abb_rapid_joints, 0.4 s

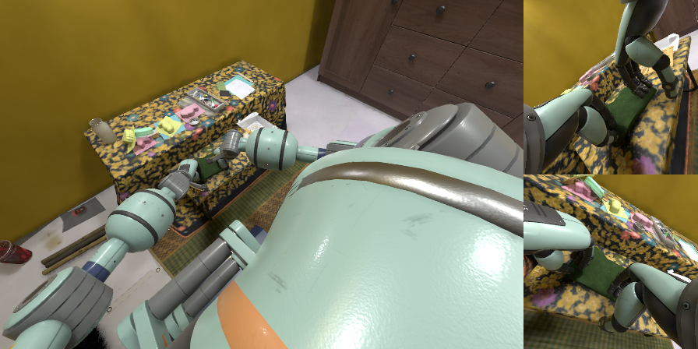R joints 20 39 -38 94 23 -65 52, 525 -274 34, -13 11 -99, 96 -24 -15, 45, tips 15 16 124, 21 77 125, 4 77 125, -13 78 122. L joints 49 -7 -85 48 13 -25 49, 582 -185 24, 20 -17 -97, -75 61 -26, 7, tips 15 -36 125, 21 -58 125, 4 -58 125, -12 -58 121. Torso joints 15. Camera 94 -47 677, 39 -41 -82, -71 -71 1
T_ROB_R: MoveAbsJ [20.4,39.2,-38.1,94.0,23.4,-65.2,52.2], vmax, fine, tool0;
T_ROB_R: g_MoveTo 45.4;
T_ROB_R: Set_thumb [14.9,16.4,124.2];
T_ROB_R: Set_index [20.9,76.7,125.4];
T_ROB_R: Set_middle [4.0,76.9,125.0];
T_ROB_R: Set_ring [-12.7,77.6,121.8];
T_ROB_L: MoveAbsJ [49.1,-6.6,-84.7,47.7,12.7,-25.3,48.5], vmax, fine, tool0;
T_ROB_L: g_MoveTo 6.6;
T_ROB_L: Set_thumb [15.0,-36.3,124.6];
T_ROB_L: Set_index [20.8,-57.9,124.9];
T_ROB_L: Set_middle [4.1,-57.9,125.1];
T_ROB_L: Set_ring [-12.5,-58.2,121.4];
Set_torso [15.2];

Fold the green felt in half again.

T_ROB_R: MoveAbsJ [21.7,37.7,-38.4,89.8,23.6,-63.0,50.6], vmax, fine, tool0;
T_ROB_R: g_MoveTo 45.3;
T_ROB_R: Set_thumb [14.9,15.7,124.3];
T_ROB_R: Set_index [20.9,77.2,125.4];
T_ROB_R: Set_middle [4.0,76.8,124.9];
T_ROB_L: MoveAbsJ [49.0,-6.8,-84.8,47.4,12.7,-25.0,48.5], vmax, fine, tool0;
T_ROB_L: g_MoveTo 7.6;
T_ROB_L: Set_thumb [14.9,-35.4,123.8];
T_ROB_L: Set_index [20.7,-58.2,124.9];
T_ROB_L: Set_middle [4.1,-57.7,125.2];
T_ROB_L: Set_ring [-12.5,-58.5,121.5];
